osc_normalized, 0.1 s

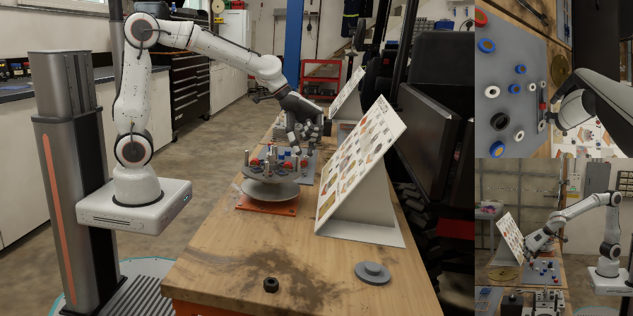R 590 178 59, 20 -52 -83, 76 62 -20, 12, tips 22 43 176, 22 90 179, 9 62 105, -14 57 94, -30 56 84. Base. Camera 647 -954 419, -23 91 -33, 97 25 1

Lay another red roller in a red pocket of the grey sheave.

[-0.002, -0.005, 0.004, 0.044, 0.045, 0.089, 0.84, 0.000, 0.000, 0.000, 0.000, 0.000, 0.000, 0.000, 0.000, 0.000, 0.000, 0.000, 0.000, 0.000, 0.000, 0.000, 0.000, 0.000, 0.000]
